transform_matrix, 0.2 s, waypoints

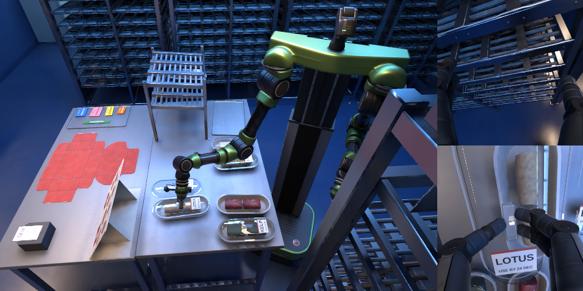R 545 -525 133, 3 -14 -99, -89 -46 4, 9, tips 0 -13 143, 12 13 145, -12 14 145. L 380 248 204, 73 46 -51, 32 -88 -35, 126, tips 0 75 145, 12 -74 147, -12 -74 147. Base. Camera 1202 -67 1289, -67 -26 -69, -36 93 0
right matrix: 0.463 -0.886 0.026 0.545 -0.876 -0.462 -0.140 -0.525 0.136 0.042 -0.990 0.133; gripper: 0.009; thumb: 0.000 -0.013 0.143; index: 0.012 0.013 0.145; middle: -0.012 0.014 0.145
left matrix: 0.606 0.319 0.729 0.380 -0.091 -0.882 0.462 0.248 0.790 -0.346 -0.506 0.204; gripper: 0.126; thumb: 0.000 0.075 0.145; index: 0.012 -0.074 0.147; middle: -0.012 -0.074 0.147
base: 0.000 0.000 0.000

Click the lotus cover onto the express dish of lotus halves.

right matrix: 0.481 -0.876 0.022 0.508 -0.867 -0.480 -0.136 -0.542 0.130 0.046 -0.990 0.131; gripper: 0.000; thumb: 0.000 0.012 0.129; index: 0.012 -0.010 0.134; middle: -0.012 -0.008 0.135
left matrix: 0.607 0.319 0.728 0.380 -0.090 -0.882 0.462 0.249 0.790 -0.346 -0.507 0.204
